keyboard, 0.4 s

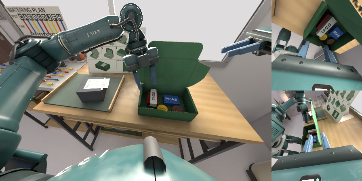R 337 120 337, -90 41 12, 15 2 99, 27. L 43 224 277, 27 93 -24, 94 -20 29, 49. Base. Head 8 43. Camera 370, 0 68 73, 100 0 0

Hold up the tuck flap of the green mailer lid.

R> a44 f2 w8 i1 j12 z5 L> a78 r10 w34 k18 q24 l12 x5
